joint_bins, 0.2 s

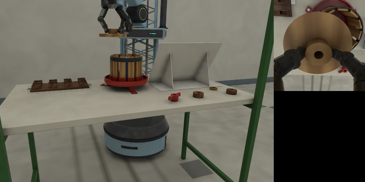R joints 30 26 35 111 -17 49 -108, 649 -17 1074, -2 3 -100, -52 86 4, 46, tips 0 -37 176, 30 95 176, 0 32 178, -30 95 176. Torso joints 553. Base. Camera 1792 330 1063, -95 -17 -28, -19 98 2

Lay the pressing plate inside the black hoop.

122 122 131 137 130 124 137 52 128 128 128 128 128 128 128 128 128 128 128 128 128 128 128 128
